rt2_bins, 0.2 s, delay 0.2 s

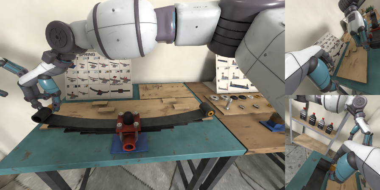R 611 311 151, -9 5 -99, 4 100 5, 15, tips 21 33 154, 23 83 155, 8 54 93. L 711 493 185, 17 -20 -97, -63 73 -26, 57, tips 21 -19 153, 30 -97 155, 6 -96 155. Base. Head -4 31. Camera 271 -6 391, 85 -6 -52, -7 -100 0

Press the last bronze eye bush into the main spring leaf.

0 128 128 128 128 128 128 251 128 131 128 128 125 128 128 128 128 128 128 128 128 128 128 134 128 128 128 128 128 128 128 128 128 128 128 128 128 128
